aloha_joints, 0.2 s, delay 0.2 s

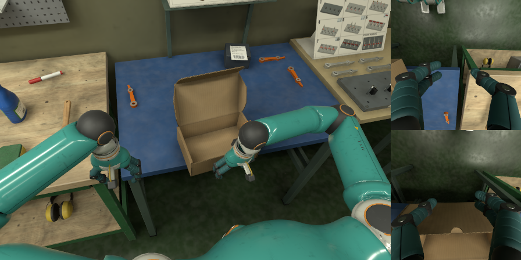R joints 100 47 -60 129 82 -100 3, 389 -46 898, 17 5 -98, -13 99 2, 73, tips 0 -46 145, 12 44 146, -12 45 147. L joints 97 98 -48 130 110 -96 -32, 381 294 992, 6 1 -100, 2 100 1, 56, tips 0 37 145, 12 -36 146, -12 -35 146. Torso joints 398. Base. Camera 23 181 1608, 60 -17 -78, -23 -97 3
[1.688, 1.719, -0.843, 2.263, 1.917, -1.676, -0.560, 0.44, 0.000, 0.037, 0.145, 0.012, -0.036, 0.146, -0.012, -0.035, 0.146, 1.752, 0.827, -1.041, 2.245, 1.427, -1.737, 0.058, 0.58, 0.000, -0.046, 0.145, 0.012, 0.044, 0.146, -0.012, 0.045, 0.147, 0.398, 0.000, 0.000, 0.000]

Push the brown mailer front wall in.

[1.686, 1.718, -0.844, 2.258, 1.918, -1.675, -0.564, 0.44, 0.000, 0.037, 0.145, 0.012, -0.036, 0.146, -0.012, -0.036, 0.147, 1.755, 0.813, -1.054, 2.034, 1.379, -1.695, -0.145, 0.58, 0.000, -0.046, 0.145, 0.012, 0.044, 0.146, -0.012, 0.045, 0.147, 0.398, 0.000, 0.000, 0.000]
